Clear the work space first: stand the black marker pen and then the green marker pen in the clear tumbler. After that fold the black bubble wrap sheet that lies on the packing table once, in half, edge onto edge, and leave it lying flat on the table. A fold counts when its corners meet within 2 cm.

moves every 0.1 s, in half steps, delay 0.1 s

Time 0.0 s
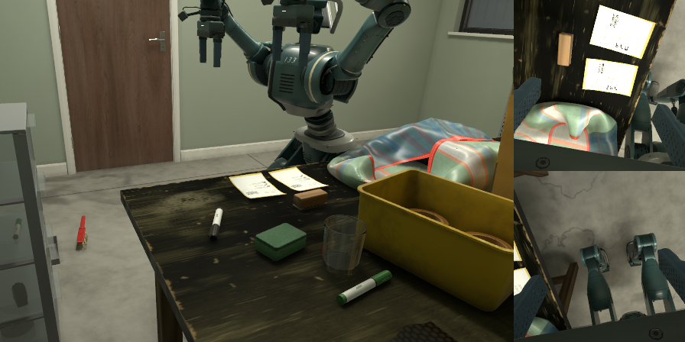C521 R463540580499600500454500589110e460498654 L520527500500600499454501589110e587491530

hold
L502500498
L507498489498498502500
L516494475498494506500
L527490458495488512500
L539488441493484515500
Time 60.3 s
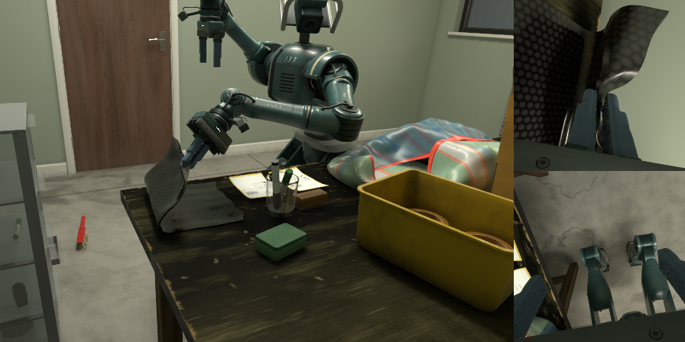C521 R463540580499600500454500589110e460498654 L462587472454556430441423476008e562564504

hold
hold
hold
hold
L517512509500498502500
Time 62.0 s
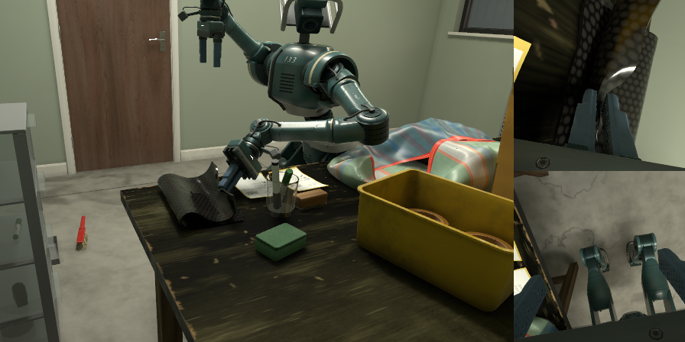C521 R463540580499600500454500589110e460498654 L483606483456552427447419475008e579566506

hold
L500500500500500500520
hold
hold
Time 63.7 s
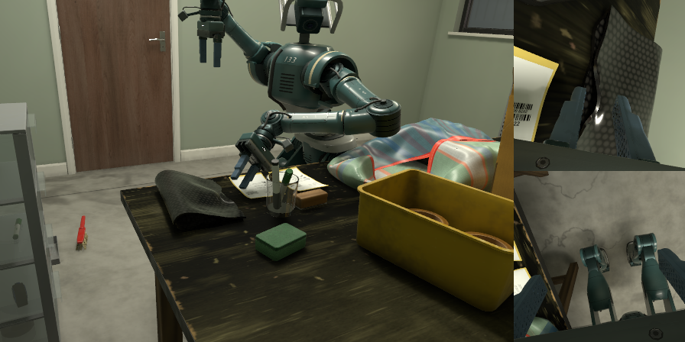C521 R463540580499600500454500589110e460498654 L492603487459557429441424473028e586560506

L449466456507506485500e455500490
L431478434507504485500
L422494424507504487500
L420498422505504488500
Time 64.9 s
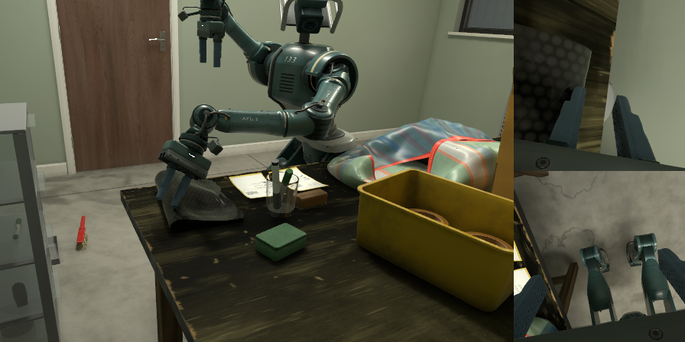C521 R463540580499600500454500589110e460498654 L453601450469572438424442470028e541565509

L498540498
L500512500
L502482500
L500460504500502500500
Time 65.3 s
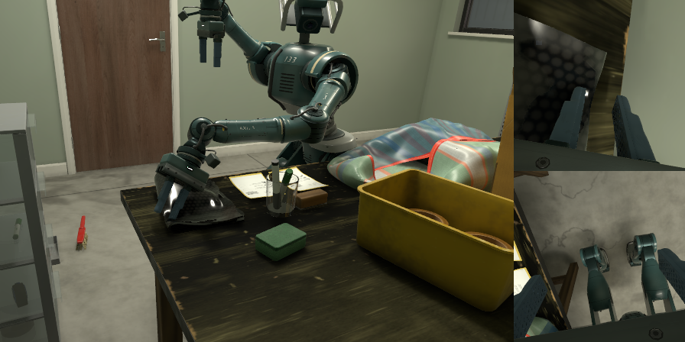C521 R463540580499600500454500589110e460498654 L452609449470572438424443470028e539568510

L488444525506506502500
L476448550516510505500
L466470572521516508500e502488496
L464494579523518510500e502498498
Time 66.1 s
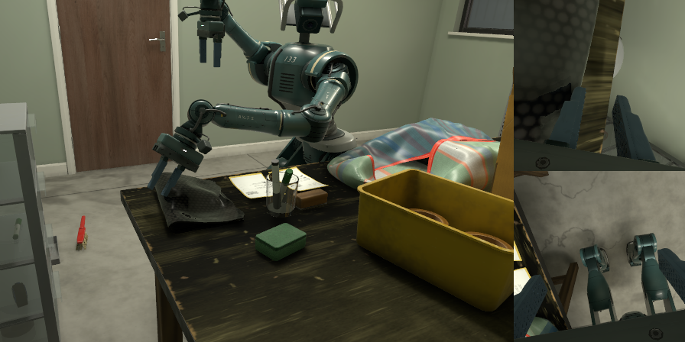C521 R463540580499600500454500589110e460498654 L444604467457579457424442471028e540567509

L500534502
L500510500
L502488500
L498460502502502500500
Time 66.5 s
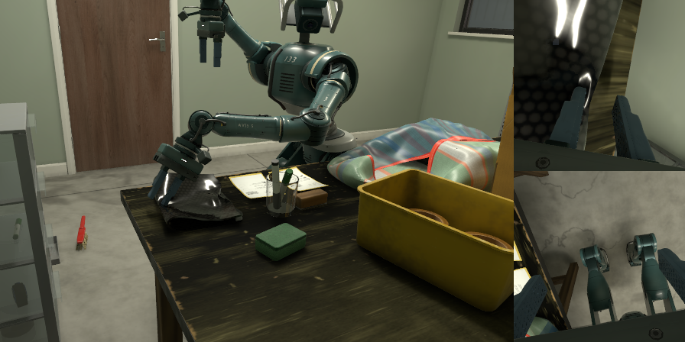C521 R463540580499600500454500589110e460498654 L444609468457579457424442471028e540570510

L488448525508506503500
L478452550516510505500
L468472574521516508500e494492500
L466492582523518510500e494500502
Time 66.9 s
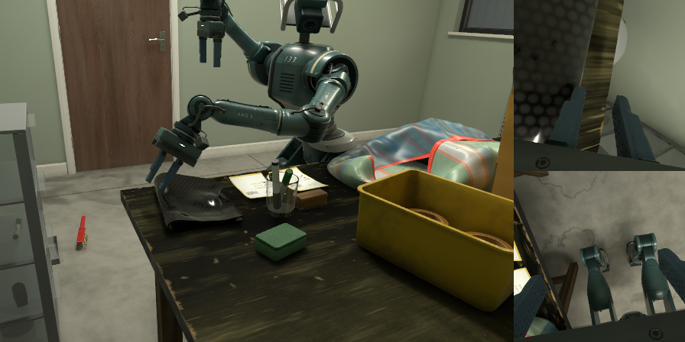C521 R463540580499600500454500589110e460498654 L441600475453581465424443470028e539567510

L475520564517514507500
L487542541512508505500
L499552518
L501548508
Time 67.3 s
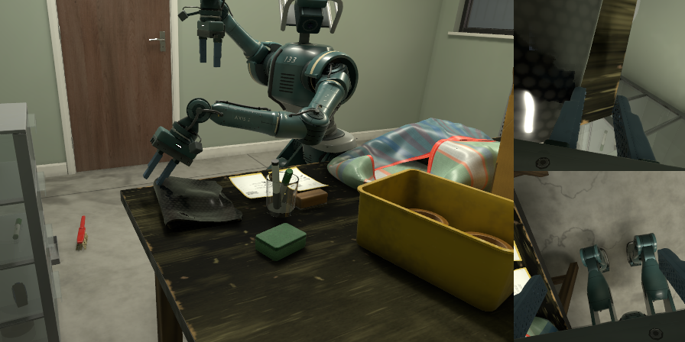C521 R463540580499600500454500589110e460498654 L436605486447582479424442470028e539569511

L502532502
L502508500
L502480498
L506458496
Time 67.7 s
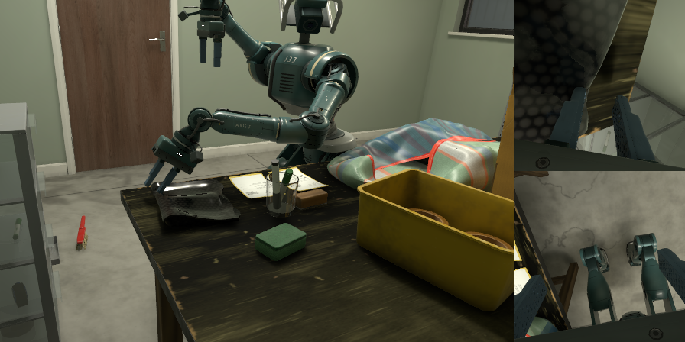C521 R463540580499600500454500589110e460498654 L437609487446582479424442470028e540572511

L537450493496496498500
L573462490490494495500
L599480486486492495500
L608494484486490495500e600480476
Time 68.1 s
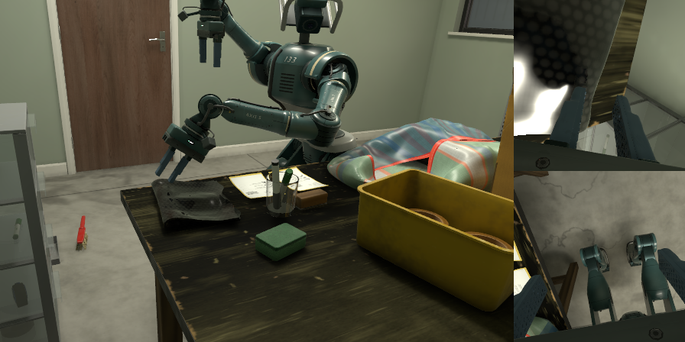C521 R463540580499600500454500589110e460498654 L447601485449582473424442471028e546569508

L612500483486488495500
L612504483487488493500
L601510486489490493500
L583520488490492495500
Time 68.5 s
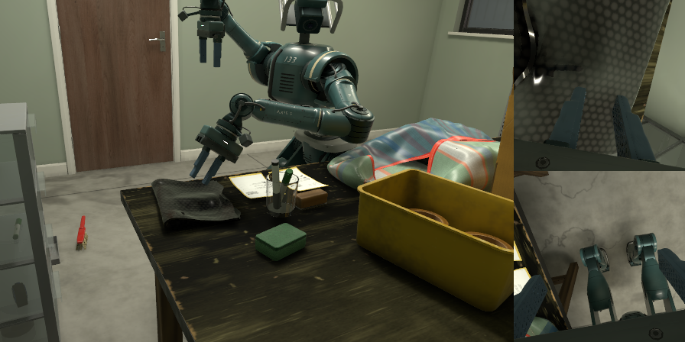C521 R463540580499600500454500589110e460498654 L469601482454580461424442470028e567565504

L549536494494496498500
L520548498
L504536498
hold
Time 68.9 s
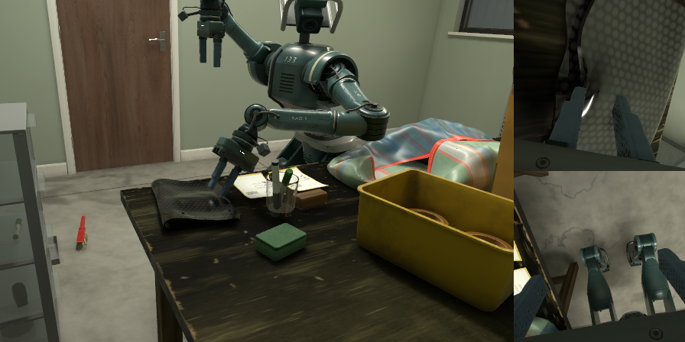C521 R463540580499600500454500589110e460498654 L478608481457579457424442471028e577563505

hold
hold
hold
hold
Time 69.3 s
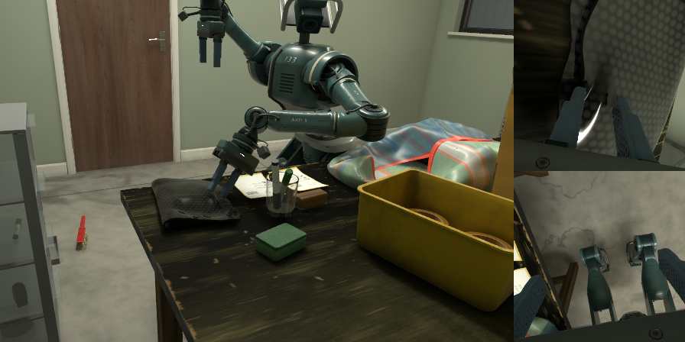C521 R463540580499600500454500589110e460498654 L479609481457579457424442471028e577563505

hold
L500478500
L502450502498500498540
L509424509495502492540
L521414518491504483540
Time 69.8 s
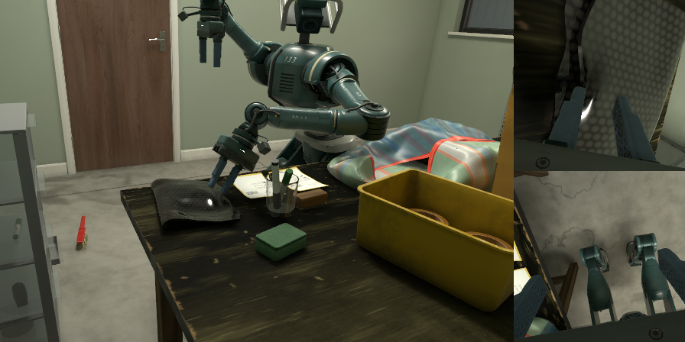C521 R463540580499600500454500589110e460498654 L479604481457579457423443471033e577562504

L532416523488506477540
L536422527486508473540
L530438522488508475540
L521456516491506481540
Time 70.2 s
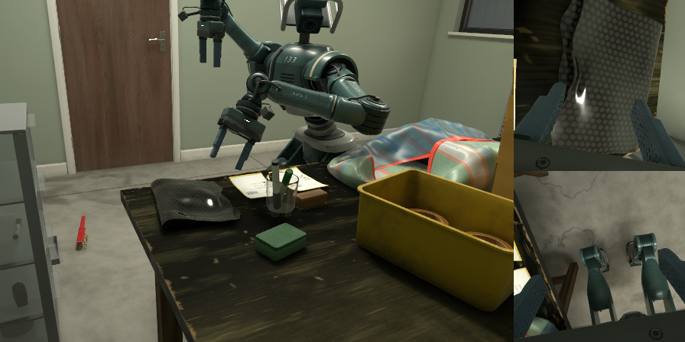C521 R463540580499600500454500589110e460498654 L485587486467582452415453478069e575558504

L511478509495502490532
hold
L500500500500500500500
hold
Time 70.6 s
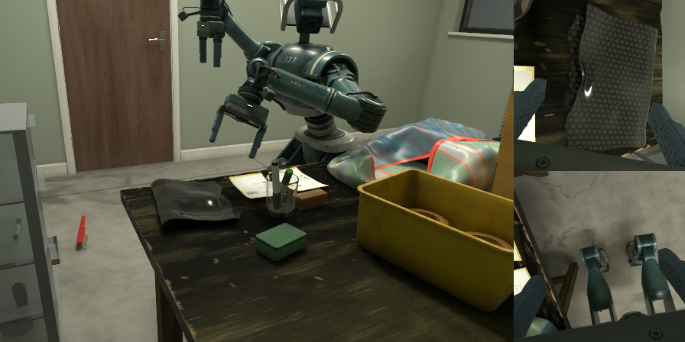C521 R463540580499600500454500589110e460498654 L488581488473582449410460482105e573557503

hold
hold
L495514484498502494460
L489530465497504486460e482502499
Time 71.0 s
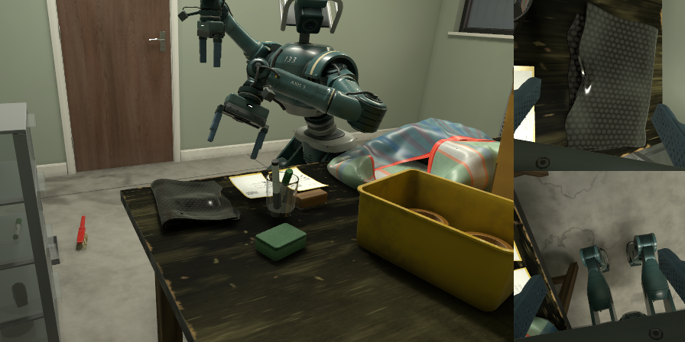C521 R463540580499600500454500589110e460498654 L488581488473582450410460482110e573557503

L482546448496508476460
L479552436496510472460
L478560428495510467460
L478562424495510467460
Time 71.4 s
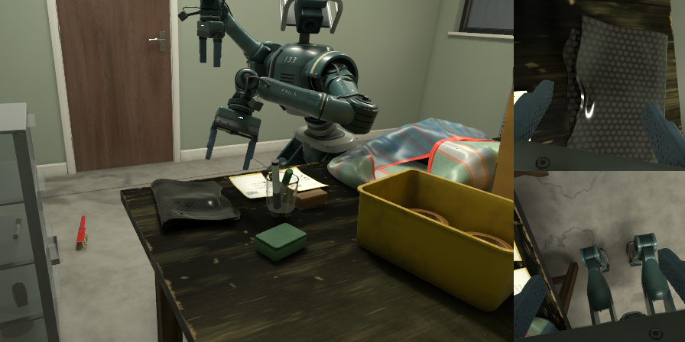C521 R463540580499600500454500589110e460498654 L484589478483584449404473488082e567559503

L479558430494510469467
L481554438494508473500
L485550457495506482500
L492544473497504490500
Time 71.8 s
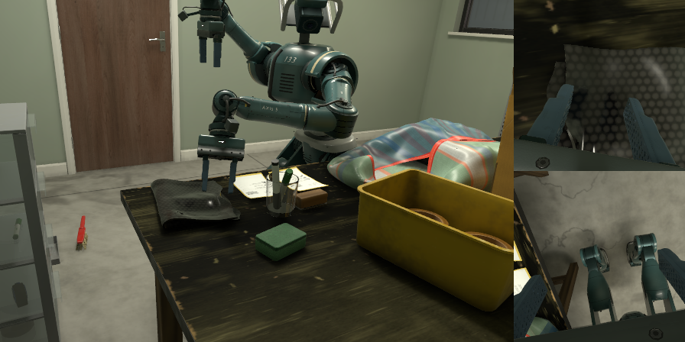C521 R463540580499600500454500589110e460498654 L480601463499585447400495494046e554563505

L497540488
L498536496
L500524500500500500500
hold
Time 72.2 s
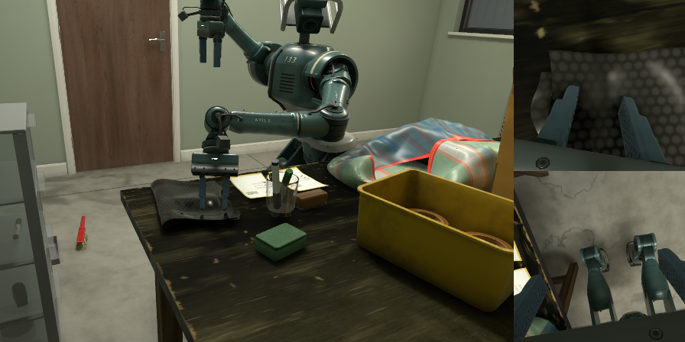C521 R463540580499600500454500589110e460498654 L479610460502584446400500496040e551565506

L502500506500498500500
L505500510500494500500
L509500515500492500500
L509500515500490500500
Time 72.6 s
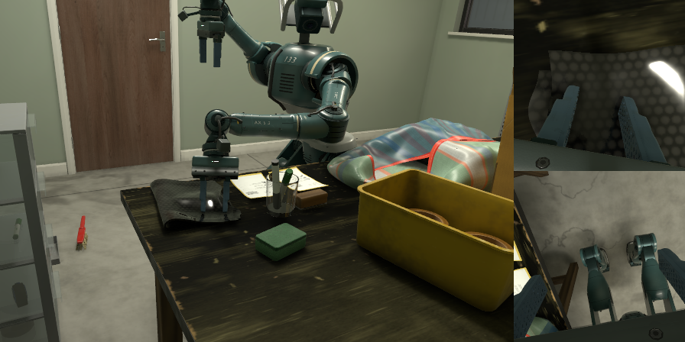C521 R463540580499600500454500589110e460498654 L479611461503584446400500494040e551566506

L509500515500492500500
L507500513500492500500
hold
hold
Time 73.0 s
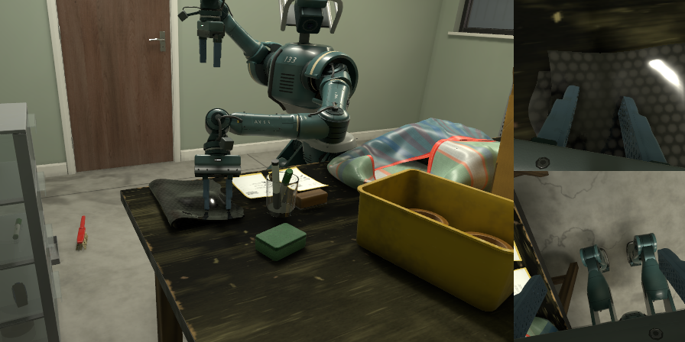C521 R463540580499600500454500589110e460498654 L481611464506584446401500488040e552566506

hold
L498476500
L490456495500504500490e492476495
L466458473498512500473
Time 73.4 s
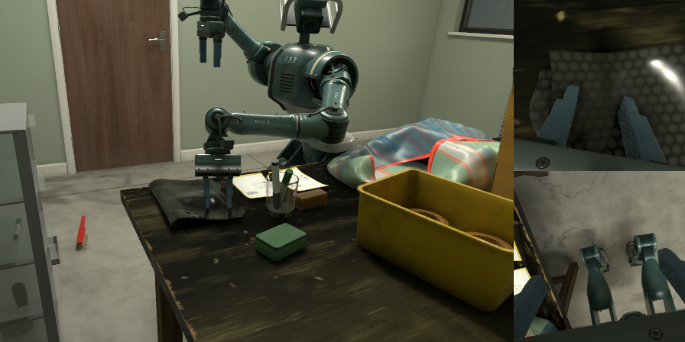C521 R463540580499600500454500589110e460498654 L481610464507584446401500487040e551566506

L440478449496522500500
L419494436494530500500
L417498433494532502500
L432508449494526502500
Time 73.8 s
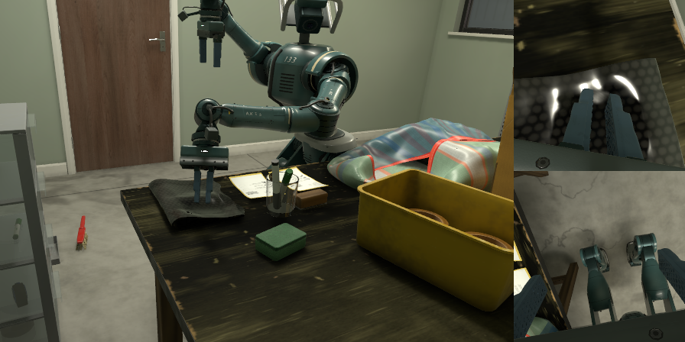C521 R463540580499600500454500589110e460498654 L470604455499583444400500501013e543563507

L451518462496518500500
L473530480496510500500
L490534493
L500526498
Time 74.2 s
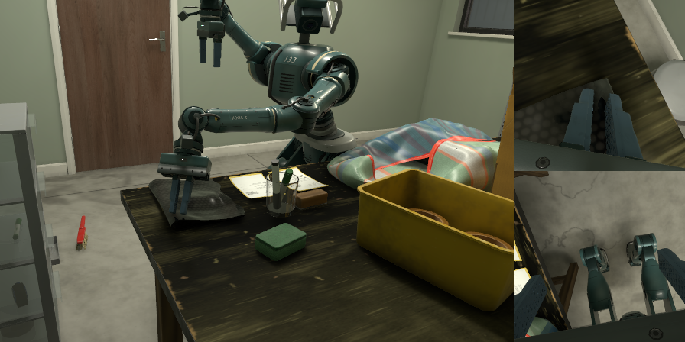C521 R463540580499600500454500589110e460498654 L460607447492581442401500515013e532563512

L500510500
L504500504500498500500
L510500507500496500500
L515500507500492500500
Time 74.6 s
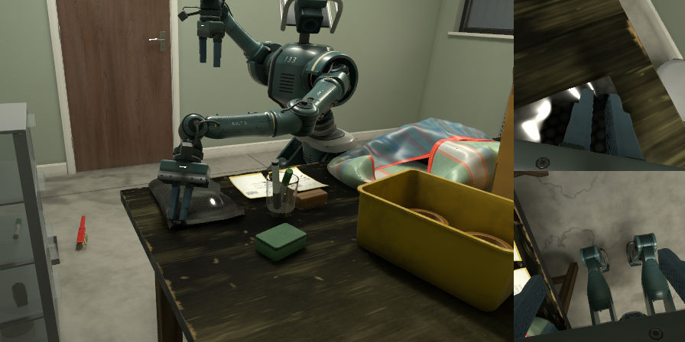C521 R463540580499600500454500589110e460498654 L460610447492581442401500515013e532564512

L517500509500492500500
L515500509500492500500
L511500507500494500500
L508500505500496500500
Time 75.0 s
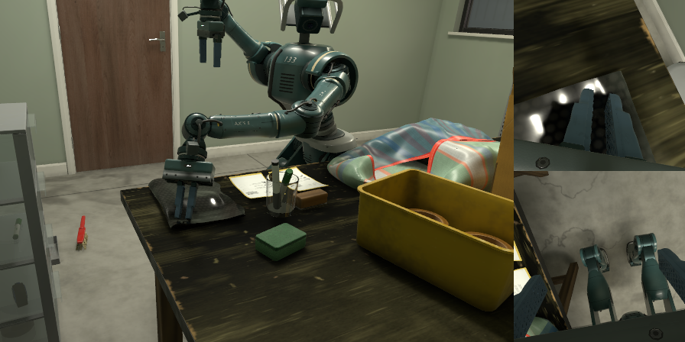C521 R463540580499600500454500589110e460498654 L463610449495581441400500510013e535565511

hold
hold
hold
L502478500502496500534
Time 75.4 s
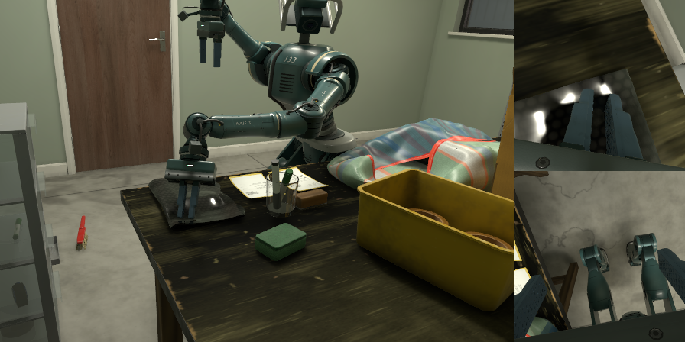C521 R463540580499600500454500589110e460498654 L464610449496581441400500508013e536565511

L506458502502492502500
L518460505504482502500e504480494
L531482508508470503500e504486496
L537496509510464505500e504492496
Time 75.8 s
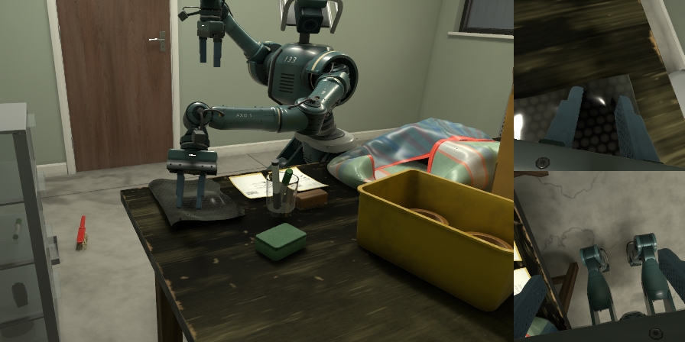C521 R463540580499600500454500589110e460498654 L467604450500582443400499498037e536562510

L539502511510462505500
L541504513510460505500
L541504513510460505500
L539504513510462503500
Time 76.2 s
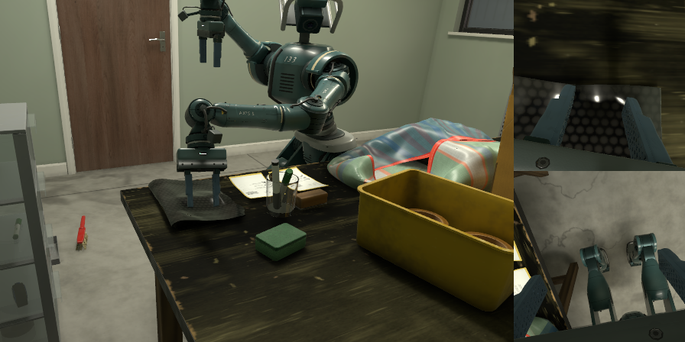C521 R463540580499600500454500589110e460498654 L474604452510586449404496474047e537562509

L539502513510462503500
L537502513510462505500
L537502513510462505500
L537504515510462505500
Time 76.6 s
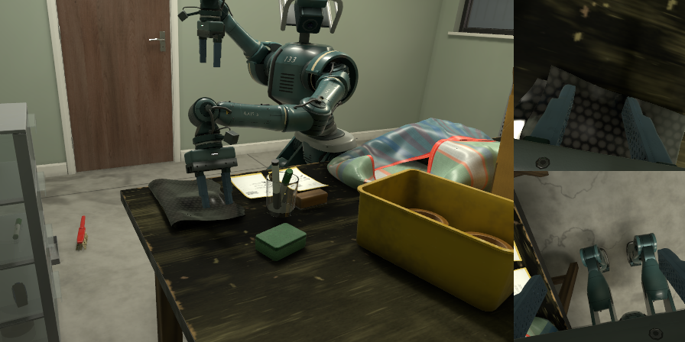C521 R463540580499600500454500589110e460498654 L483604455521590461416496445047e539562509

L537504515510460503500
L537502513510462503500
L533502513510464505500
L527502510508472505500
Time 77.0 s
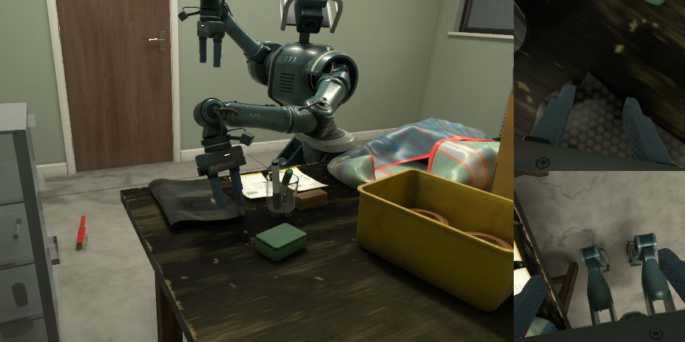C521 R463540580499600500454500589110e460498654 L491605458527593474435498424047e541563508

L519502508506480502500
L510500505502490500500
hold
L500500500
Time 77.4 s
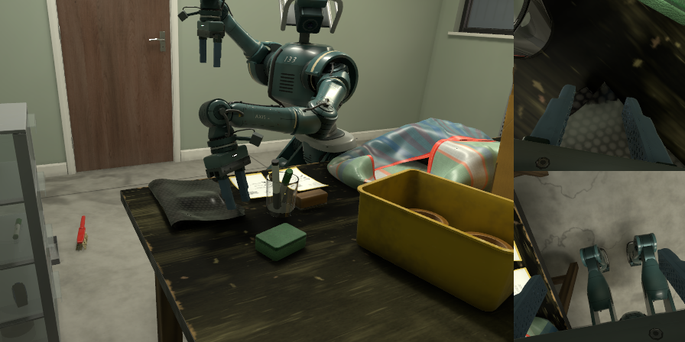C521 R463540580499600500454500589110e460498654 L494605460528594481445500417047e543563508

hold
L500504500500500500495
L504518498
L506534498e508508499
L506536498
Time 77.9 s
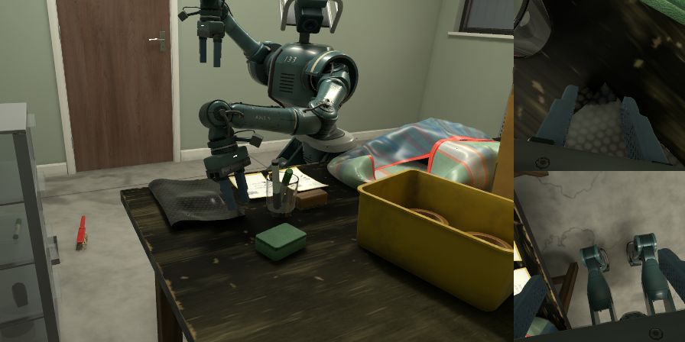C521 R463540580499600500454500589110e460498654 L494607460529594481445500417042e543564508

L502530500
L500518500
hold
L502508502
